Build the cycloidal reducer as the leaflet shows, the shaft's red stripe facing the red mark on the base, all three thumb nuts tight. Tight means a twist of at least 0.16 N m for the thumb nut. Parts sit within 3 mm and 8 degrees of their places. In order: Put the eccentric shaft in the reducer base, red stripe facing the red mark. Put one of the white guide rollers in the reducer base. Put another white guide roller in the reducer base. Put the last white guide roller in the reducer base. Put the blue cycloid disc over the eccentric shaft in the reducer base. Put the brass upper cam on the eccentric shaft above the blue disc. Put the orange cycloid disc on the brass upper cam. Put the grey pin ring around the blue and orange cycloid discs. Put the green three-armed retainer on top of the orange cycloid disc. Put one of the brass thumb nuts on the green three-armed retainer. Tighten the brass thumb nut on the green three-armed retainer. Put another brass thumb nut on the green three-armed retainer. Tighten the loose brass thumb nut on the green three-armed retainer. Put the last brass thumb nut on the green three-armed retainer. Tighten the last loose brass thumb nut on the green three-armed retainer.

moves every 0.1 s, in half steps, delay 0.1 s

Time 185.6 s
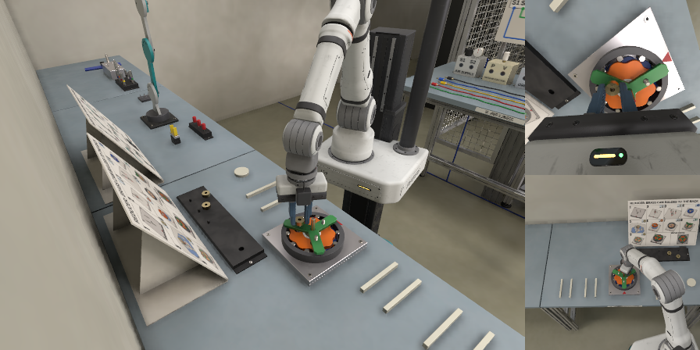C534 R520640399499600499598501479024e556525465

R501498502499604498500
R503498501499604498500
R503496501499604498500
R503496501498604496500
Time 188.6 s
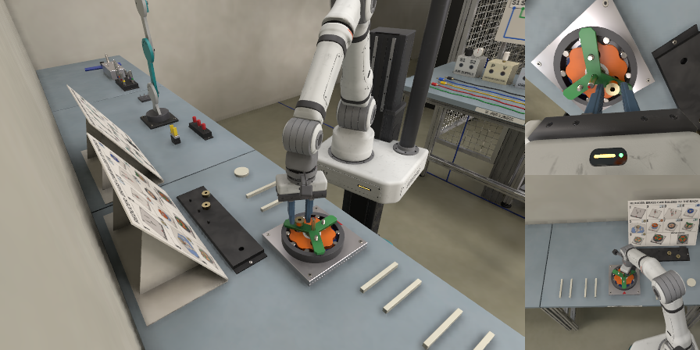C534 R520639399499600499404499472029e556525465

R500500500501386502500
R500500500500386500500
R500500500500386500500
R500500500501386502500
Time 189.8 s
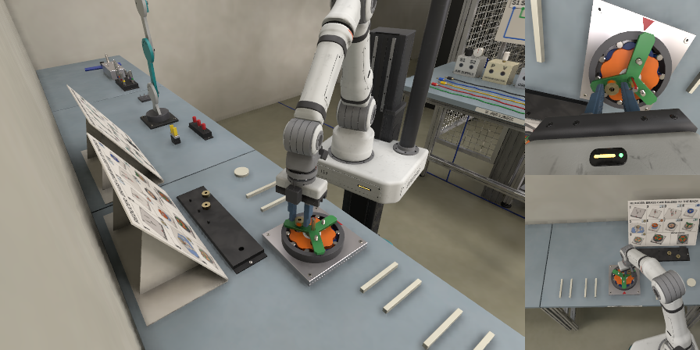C534 R520639399499600500596500470029e556525465

R500500500501386502500
R500500500500386500500
R500500500500386500500
R500500500501386502500
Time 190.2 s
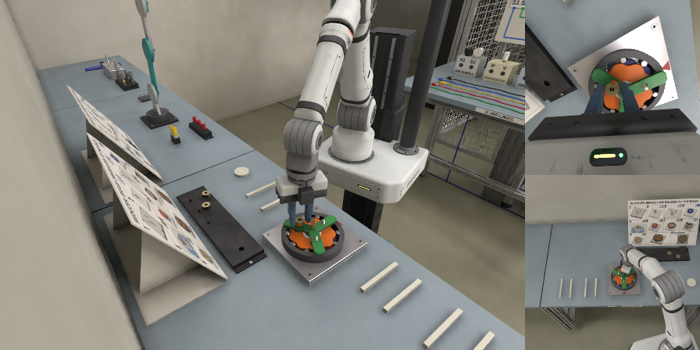C534 R520639399500600499591500540029e556525465

R500500500501386502500
R500500500501386502500
R500500500501386502500
R500500500501386502500
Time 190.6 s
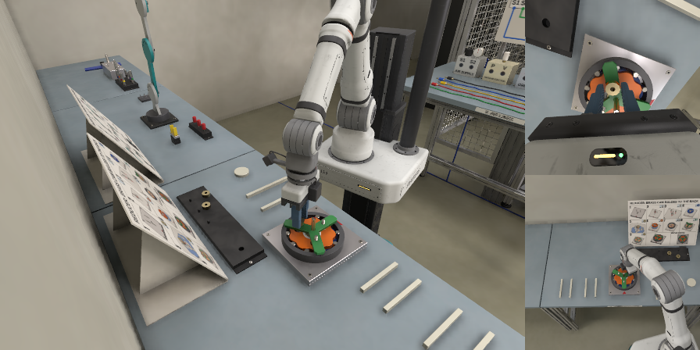C534 R520640399500600500533501594029e556525465

R500500500500386500500
R500500500500386500500
R500500500501386502500
R500500500499392503500
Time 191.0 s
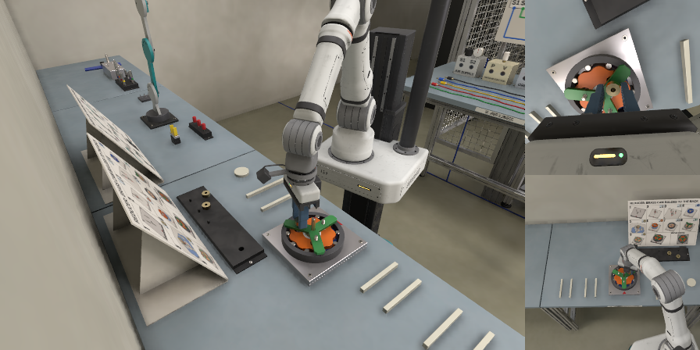C534 R520640399499600500445500584029e556525465

R500500500500430500500
R501498502500472500500
R500498500
R500500500500500500484
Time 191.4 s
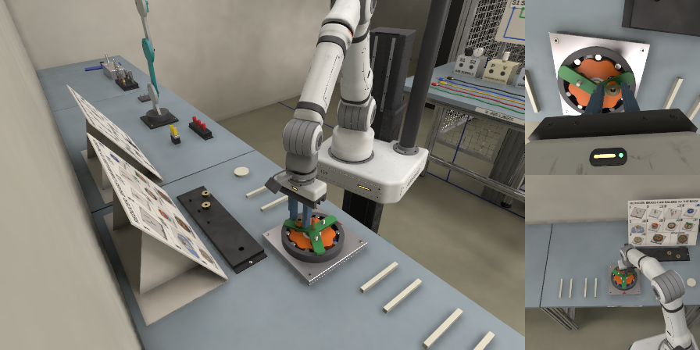C534 R520639399499600499429500570029e556525465

R500500500500502500500
hold
hold
hold
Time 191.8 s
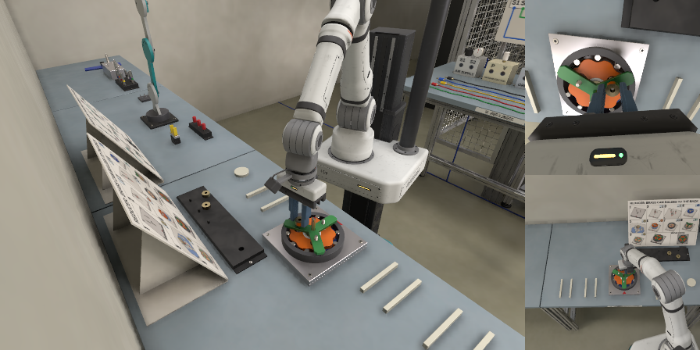C534 R520640399499600499429500570023e556525465

hold
R502498499500508500500
R502498499499544498500
R502498499499586498500
R502498499499610498500
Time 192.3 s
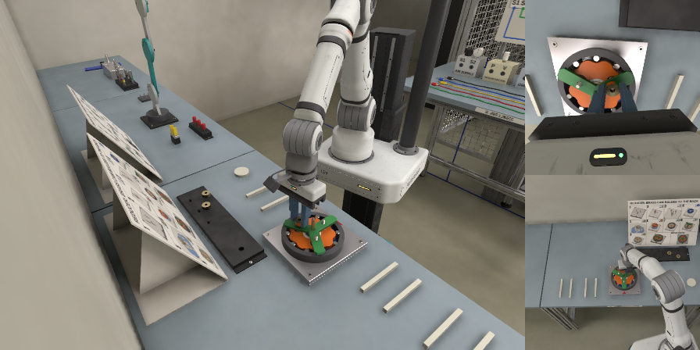C534 R520640399499600499445500583023e556525465

R502498499499614498500
R502498499499616498500
R502498499497616499500
R502498499497616499500
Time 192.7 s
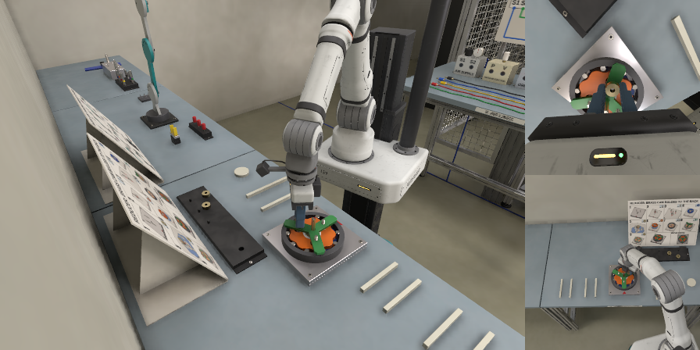C534 R520640399499600500523500597023e556525465

R502498499497614499500
R501498497496614497500
R501498497497614499500
R501498497497616499500
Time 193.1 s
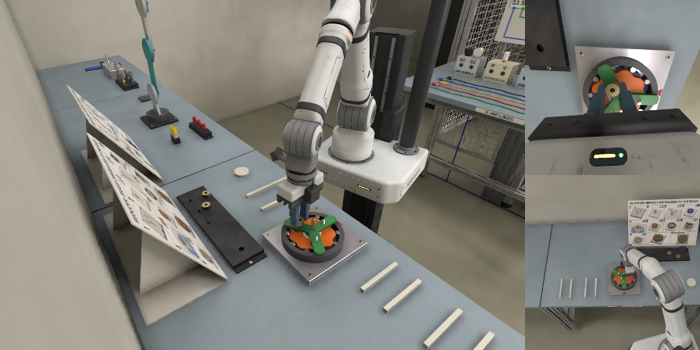C534 R520640399500600500586500550023e556525465

R501498497497616499500
R501498497497616499500
R501498497497614499500
R501498497497614499500
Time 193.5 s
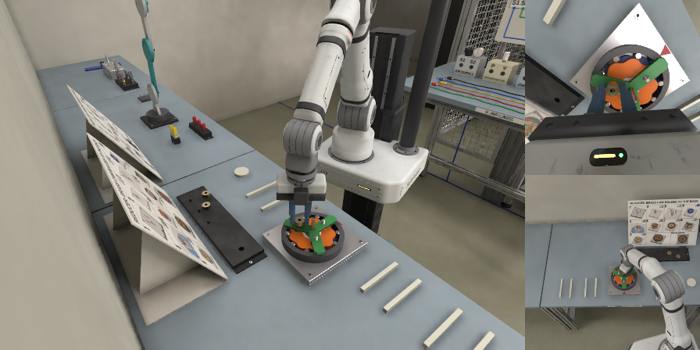C534 R520640399500600500592500462023e556525465

R501498497497616499500
R501498497499616498500
R499498498499614498500
R499498498497614499500
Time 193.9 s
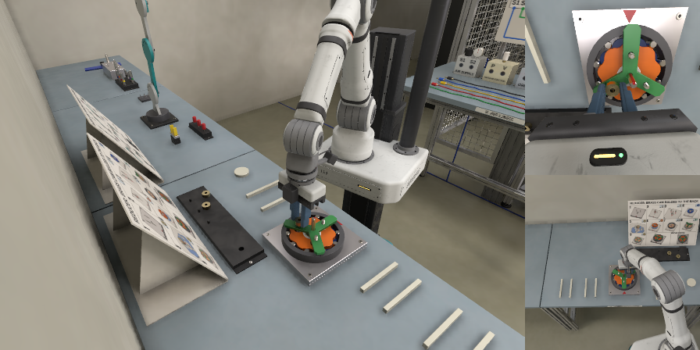C534 R520640399500600500535500406023e556525465

R499498498497614499500
R499498498497614499500
R499498498497614499500
R499498498497614499500
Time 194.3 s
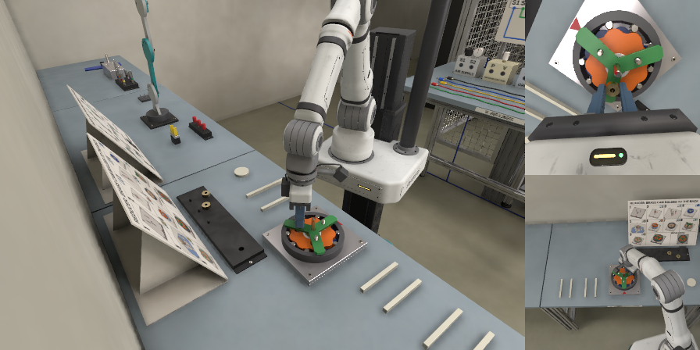C534 R520640399500600500465500406023e556525465

R499498498497614499500
R500498500497616499500
R500498500498616501500
R500498500498614501500
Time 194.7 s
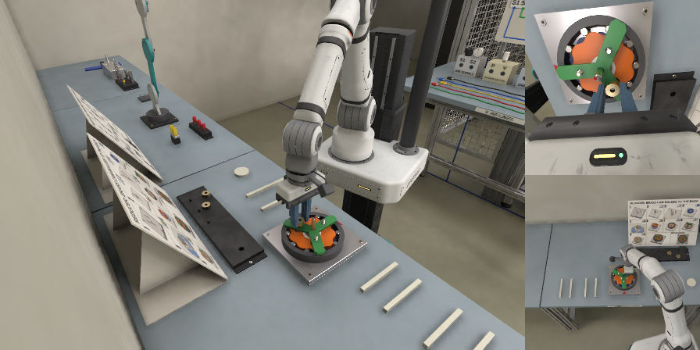C534 R520640399500600500404500471023e556525465

R500498500498606501515
R500498500498568501506
R500498500500528500500
hold
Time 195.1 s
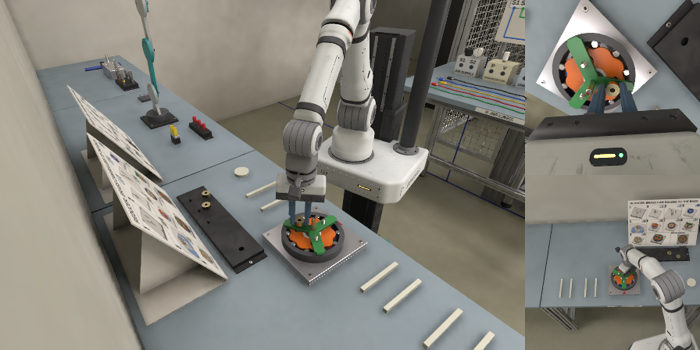C534 R520640399500600499402500521030e556525465

hold
hold
hold
hold
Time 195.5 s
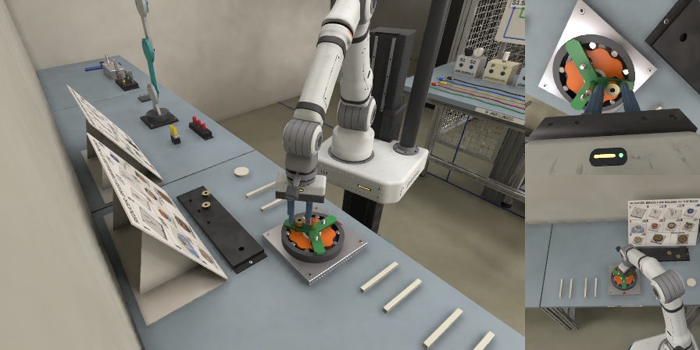C534 R520640399500600500402500522029e556525465

hold
R500500500500454500500
R500500500500408500500
R500500500501388502500
R500498500501386502500
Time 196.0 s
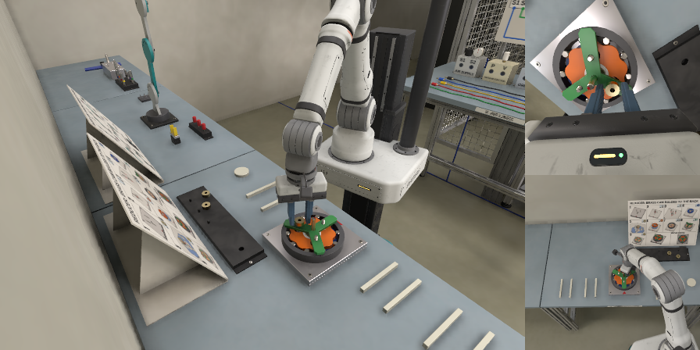C534 R520640399500600500404499471029e556525465

R503498501501386502500
R500498500500386500500
R500500500500386500500
R500500500500386500500
